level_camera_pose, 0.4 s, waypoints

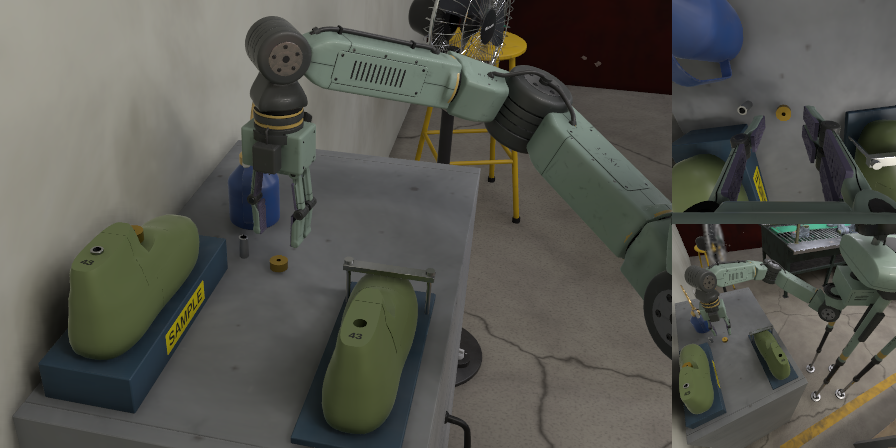R -67 567 961, -1 100 0, 93 1 -36, 48. Base. Camera 1539, 1 51 86, 100 -2 0
R483642490499600500593501464048 B500500500

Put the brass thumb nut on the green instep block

R483651491500600500593500464048
